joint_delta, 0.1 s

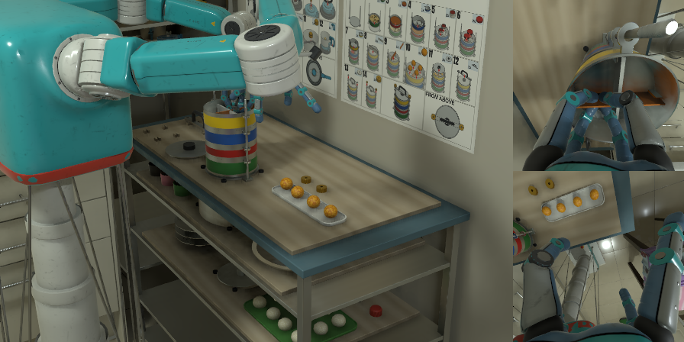R joints 68 83 -50 123 -78 97 33, 366 -332 289, 0 0 -100, -92 -40 0, 103, tips 0 -58 123, 97 0 108, 0 58 123, -96 0 109. L joints 93 15 -86 60 -82 82 -79, 509 1 168, -2 3 -100, -78 -63 0, 6, tips 0 10 121, 10 0 122, 0 -10 121, -9 0 122. Torso joints 510. Base. Camera -493 -1446 750, 54 74 -39, 80 -60 -2

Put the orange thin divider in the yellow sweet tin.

R502495499496498502501486t500505500i500500500m500489500r501500500 L502500501501501502501505t500502500i503500500m500498500r498500500 B500500500
